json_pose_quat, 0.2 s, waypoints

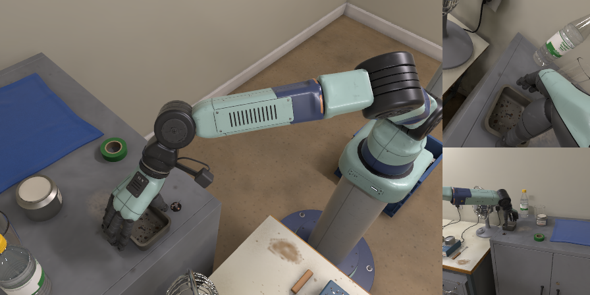R 710 -262 935, 0 0 -100, 100 0 0, 96, tips 15 -12 123, 21 106 124, 4 106 125, -13 107 122, -28 104 102. Camera 910 74 1648, -50 -39 -77, -68 73 7
{"arm": {"position": [0.710, -0.262, 0.935], "rotation": [0.001, -0.707, -0.707, -0.001], "gripper": 0.096, "thumb": [0.015, -0.012, 0.123], "index": [0.021, 0.106, 0.124], "middle": [0.004, 0.106, 0.125], "ring": [-0.013, 0.107, 0.122], "little": [-0.028, 0.104, 0.102]}}

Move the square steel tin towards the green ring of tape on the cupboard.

{"arm": {"position": [0.710, -0.262, 0.925], "rotation": [0.001, -0.707, -0.707, 0.000]}}
